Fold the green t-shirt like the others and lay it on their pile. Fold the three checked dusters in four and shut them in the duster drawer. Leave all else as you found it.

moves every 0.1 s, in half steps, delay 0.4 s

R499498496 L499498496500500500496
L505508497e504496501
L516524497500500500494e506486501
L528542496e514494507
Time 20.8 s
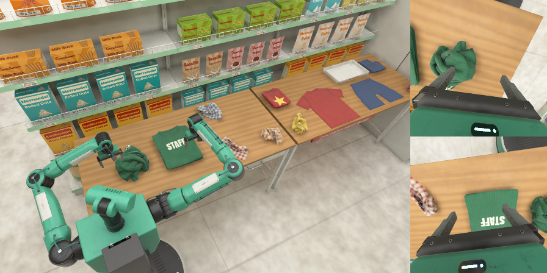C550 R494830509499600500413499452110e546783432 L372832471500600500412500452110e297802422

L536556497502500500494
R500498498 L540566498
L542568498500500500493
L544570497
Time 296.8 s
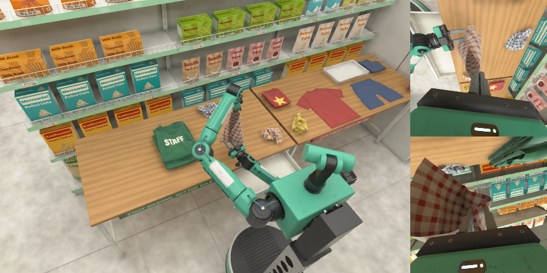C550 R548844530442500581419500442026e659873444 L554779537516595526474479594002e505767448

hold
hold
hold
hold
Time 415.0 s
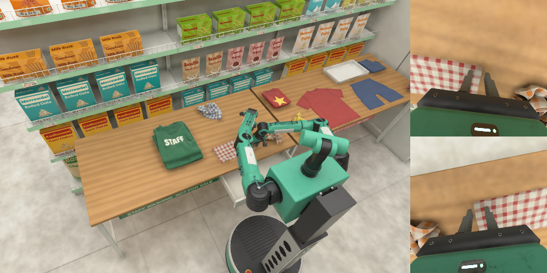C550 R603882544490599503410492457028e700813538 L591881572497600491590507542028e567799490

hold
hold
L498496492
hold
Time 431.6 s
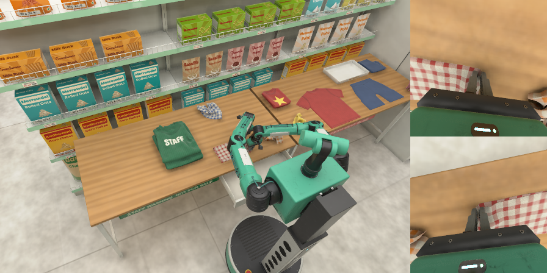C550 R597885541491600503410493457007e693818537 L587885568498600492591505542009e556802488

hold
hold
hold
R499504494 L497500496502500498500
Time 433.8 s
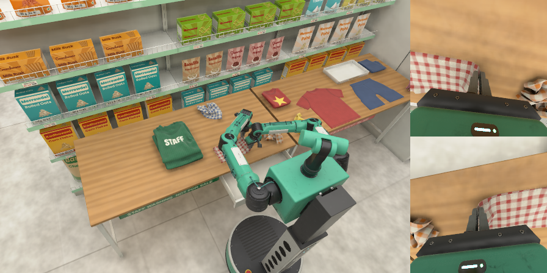C550 R594875539496600506410499457004e689814539 L583875566502600495591500543005e543796486

R493486495 L491486494
R484472491 L482472489
R475458485 L475458485
R470452482 L470452482e466468495
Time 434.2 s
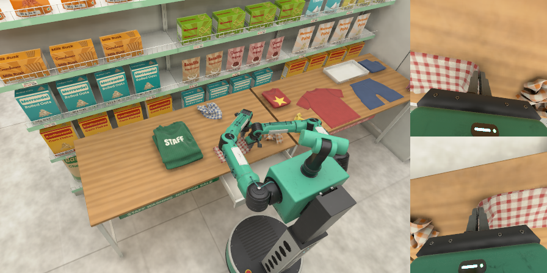C550 R594876539496600505410499457004e689814539 L583875566502600495591500543005e543796486

R468448482500500498500 L465448480
R468446482 L464446481
R465448480e461476508 L463448479
R465448478 L463448477
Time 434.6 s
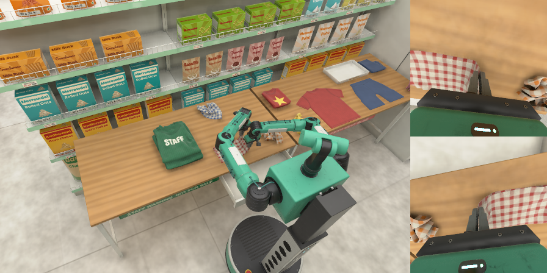C550 R591869538496600505410499457004e686812540 L579869564502600495591500543005e537793485

R465450476 L465446476
R466448474 L467446476e469468486
R468448474 L466448474
R470448473 L466448474
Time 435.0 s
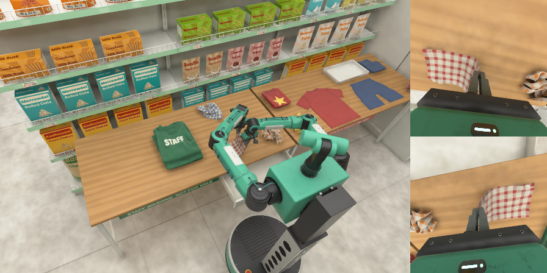C550 R584858534497600505410499457004e678808541 L571858560502600495591500543005e528786482

R470450471 L468450474
R470446473 L469448476
R471446475 L471448475
R473446477 L473446475
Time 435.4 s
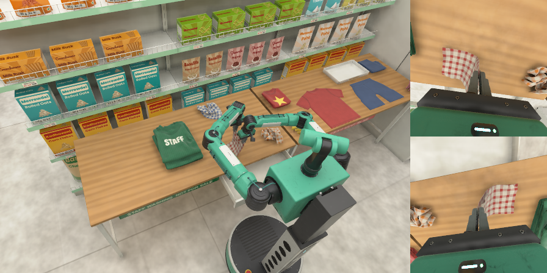C550 R576847529497600505410499457004e670802541 L564847555502600495590500543005e518779477

R475446475e465464499 L475446475e480470482
R476446472e468444502 L478444474e480468482
R478444472e471444500 L480444471e480472480
R482442471e473442497 L484446469
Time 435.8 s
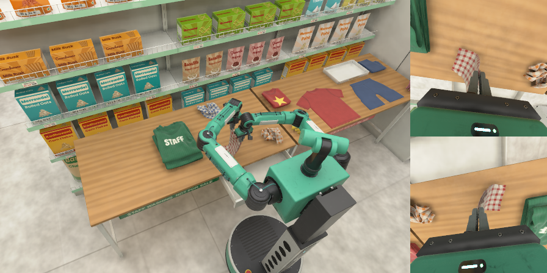C550 R570836524497600505410499457004e661798541 L557836550502600495590500543005e511773472

R484448473e477442496 L486448472
R487456476e481454496 L489454476
R493466483 L493464483
R496476489 L495478487
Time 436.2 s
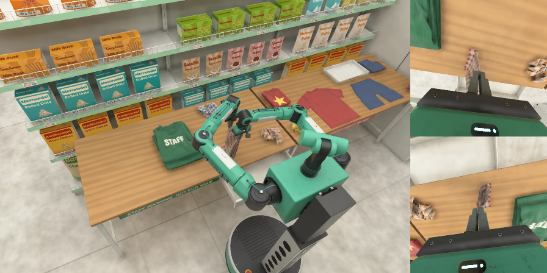C550 R564825518497600505410499457004e654787541 L552824545502600495590500543005e505766467

R499490494 L500490492
L502494498
R504498497
R504498497
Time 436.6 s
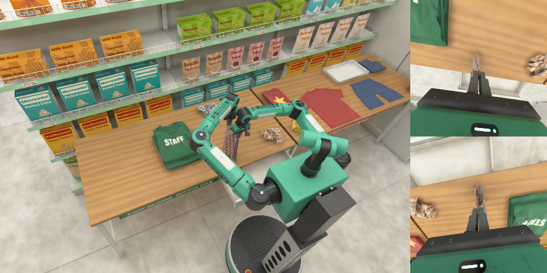C550 R562816514497600505410499457004e650777540 L549816540503600495590500543005e501762462

hold
hold
R504500499 L504498499
L506500501
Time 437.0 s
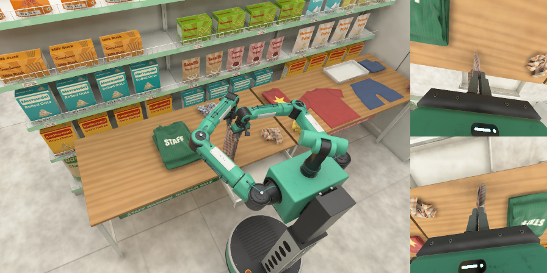C550 R561816514497600505410499457004e650777540 L549815540503600495591500543005e501761462

R504498499
hold
hold
hold
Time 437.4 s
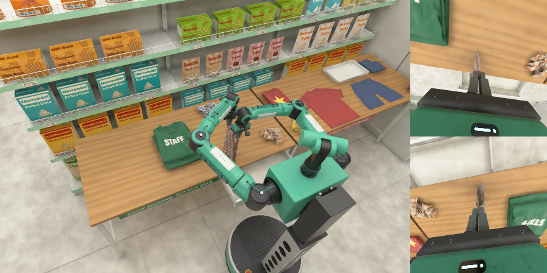C550 R562816514497600505410499457004e650777540 L549815540503600495590500543005e501761462

hold
hold
hold
B496501500
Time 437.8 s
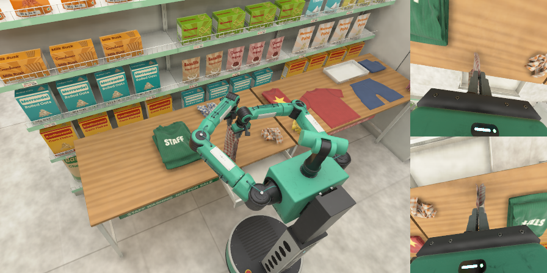C550 R562816514497600505410499457004e650777540 L550815540503600495591500543005e501762462

B485504500
B471507500
R504494489 B458510500
B449513500
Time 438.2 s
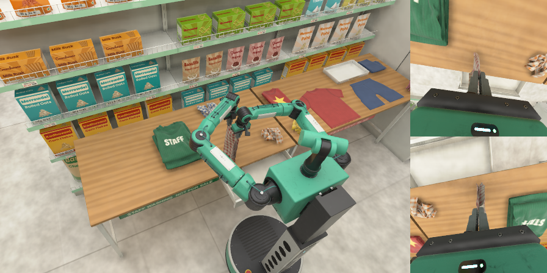C550 R562816514497600505410499457004e650777540 L550815540503600495591500543005e501762462

B445514500
L498500500 B447513501
B454511501
B466508500
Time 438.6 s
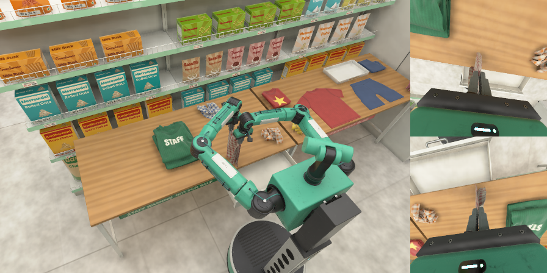C550 R564816503497600505410499457004e652777529 L552816529503600494590500543005e503761450

B481505500
hold
hold
hold
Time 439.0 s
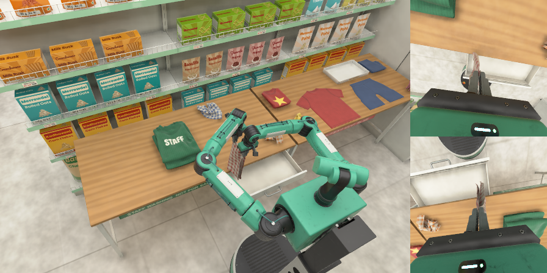C550 R569815477497600506410499457004e657777506 L557815504503600495590500543005e508762428

hold
hold
hold
hold
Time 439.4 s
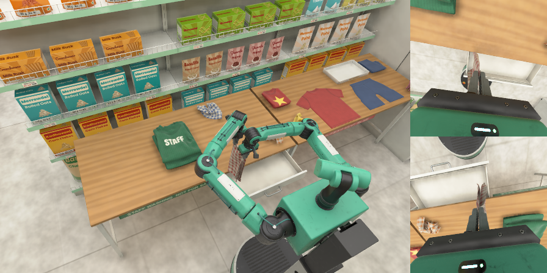C550 R569816476497600505410499457004e657777501 L557816502503600494590500543005e509762424

hold
hold
hold
hold
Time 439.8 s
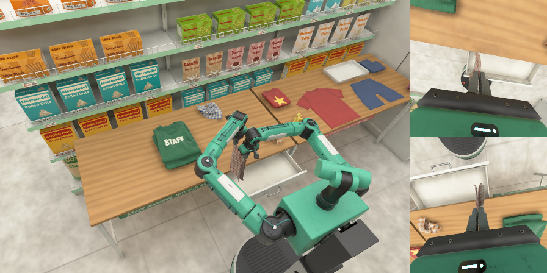C550 R569815475497600505410499457004e657777501 L557815501502600495590500543005e509761423

hold
hold
hold
hold
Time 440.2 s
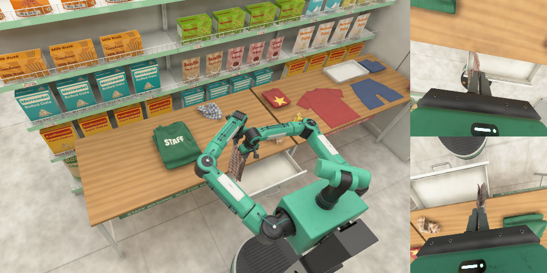C550 R569816475497600505410499457004e658777501 L557815501503600495590500543005e509762423

hold
hold
hold
hold
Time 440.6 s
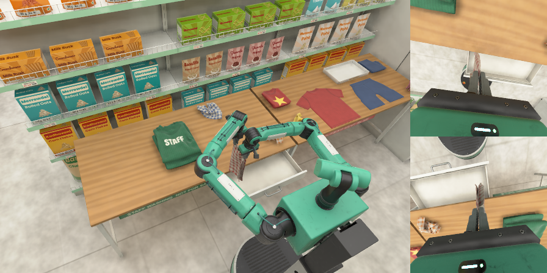C550 R569816475497600505410499457004e657777501 L557815502503600495590500543005e509762423

hold
hold
hold
hold
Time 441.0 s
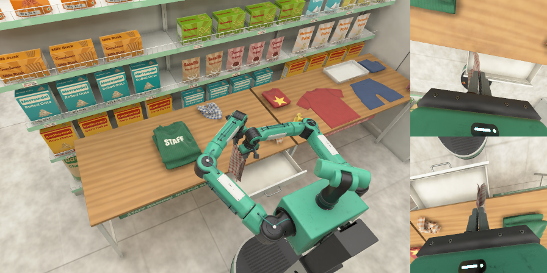C550 R569816475497600505410499457004e657777501 L557815501503600495590500543005e509762423

hold
hold
R504500489 L504498487
R507502476 L505500475
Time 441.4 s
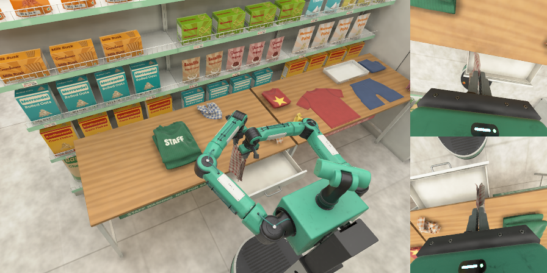C550 R569816475497600505410499457004e657777501 L557815501503600495590500543005e509762423

R509504464 L507504462
R507508456 L509510453
R507516456 L511518453
R507524462 L508526460
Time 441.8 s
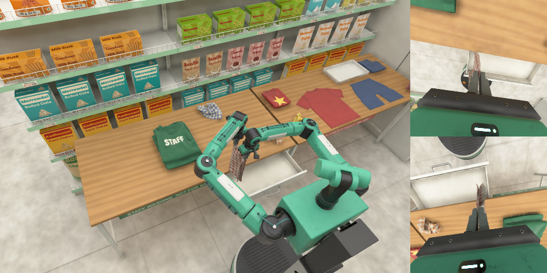C550 R570816474497600505410499457004e657777501 L558815500502600495590500543005e508762423

R506534468 L506534468498500500500e487512488
R505540473 L505540475
R504542479 L504544479
R501544485 L503548483
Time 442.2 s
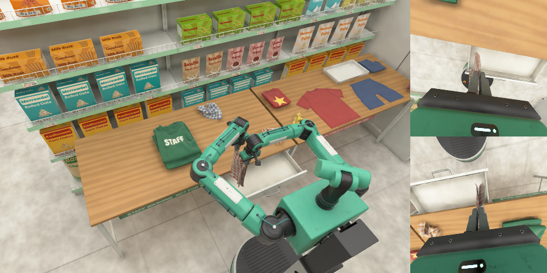C550 R571818466497600505410499457004e656779501 L559818492502600495590500543005e504763418

R502546491 L504548491
R505548497 L505548497
R510548500 L509546502
R513546504 L511546506e511520516
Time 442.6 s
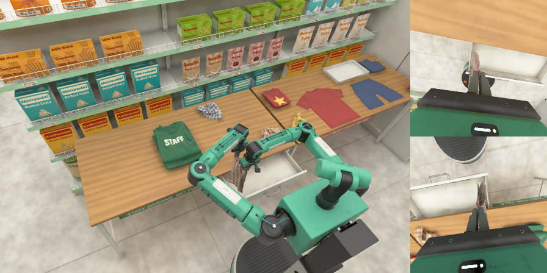C550 R571828460497600505410499457004e654783500 L559828486502600494590500543005e501766416

R515546505500500502500 L514544507500500502500
R518544507 L518540507
R524540507499500504500 L524538509499500504500
R530532508497500505500e539518511 L529534513499500504500
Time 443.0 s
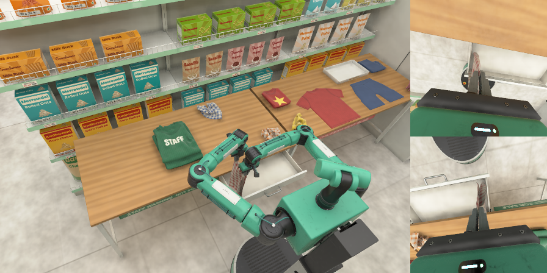C550 R572839460497600505410499457004e655790500 L560838486502600494590500543005e501772416

R535530511497500505500 L533530514499502504500
R535528511499500504500 L535528513499502504500e533512534
R533528514499500504500 L535528513499500504500
R533530514 L535530511499500504500
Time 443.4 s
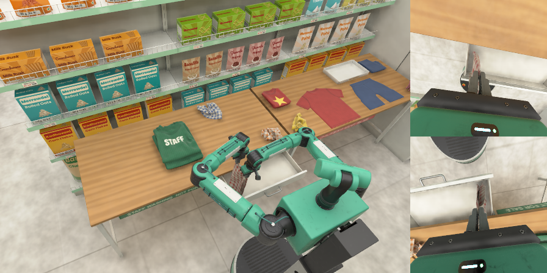C550 R575847461495600505410498457004e660795501 L563847487501600494590502543005e504776420

R533532514498500502500 L533530512
R533532512498500502500 L533530514498500502500
R535530513498500502500 L534530516
R538528515498500502500 L537532513501500504500
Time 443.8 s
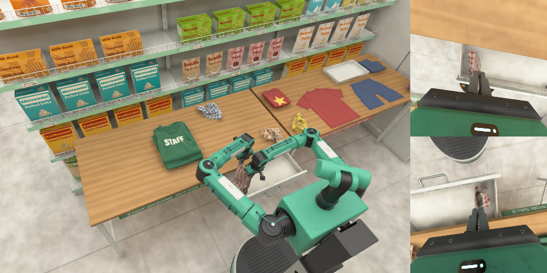C550 R583855465492600503410494457004e670799503 L571854491497600492590506542005e511779427

R538528515499500504500 L537530513501500504500
R536530515 L536528515
R535530513498500502500e545508499 L534528516498500502500e542516524
R533528514 L531528514
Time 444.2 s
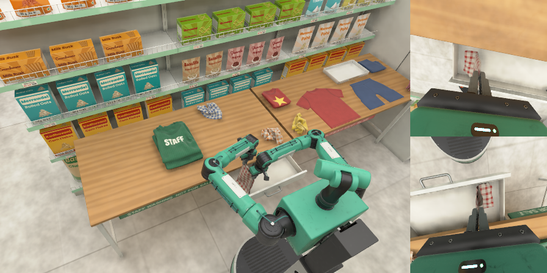C550 R591862468490599502410492456004e679803504 L579862494495599491590508542005e518783433

R536528515 L533528514
R536530515 L533530514
R534528516502500500500 L534528516502500498500
R534528516502500498500 L536528515
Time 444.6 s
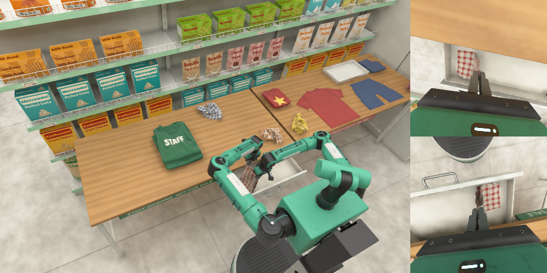C550 R598868471488599501411489457004e690806503 L586868498493599490590511542005e526787438

R536528515502500498500 L535530513502500498500
R533528514502502498500 L535530513
R531526512 L531526512504500497500
R527524511502500498500 L525520511
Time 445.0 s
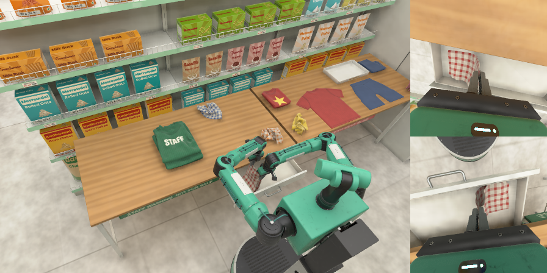C550 R605874475488599501411489457004e699808503 L593874501494599490590510542005e534792442

R520518508e516498497 L518514509e526508507
R513512505 L513510505
L505504503
hold
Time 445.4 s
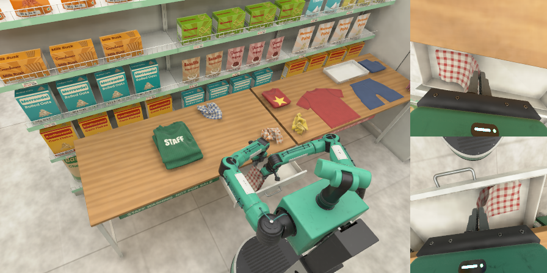C550 R613881479489599502410491457004e706810501 L601881505495599491590508542005e542797444

R500498498
hold
hold
hold
